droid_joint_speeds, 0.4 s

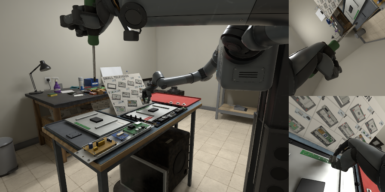R joints 21 56 -41 106 18 -73 79, 594 -313 68, 3 -1 -100, 87 -50 3, 9, tips 17 28 124, 25 63 125, 6 45 63, -14 43 56. L joints 119 144 -121 116 -43 21 39, 514 493 453, 88 45 -12, -44 89 13, 0, tips 23 -35 94, 25 -44 66, 6 -38 66, -13 -38 60. Torso joints 731. Base. Camera 195 796 370, 34 -91 -22, -94 -35 -1

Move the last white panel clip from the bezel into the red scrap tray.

[-0.45, 0.42, 0.34, 0.10, 0.20, 0.39, -0.13, 1.00, 0.000, 0.000, 0.000, 0.000, 0.000, 0.000, 0.000, 0.000, 0.000, 0.000, 0.000, 0.000, 0.00, 0.00, 0.00, 0.00, 0.00, 0.00, 0.00, 1.00, 0.000, 0.000, 0.000, 0.000, 0.000, 0.000, 0.000, 0.000, 0.000, 0.000, 0.000, 0.000, 0.000, 0.000, 0.000, 0.000]
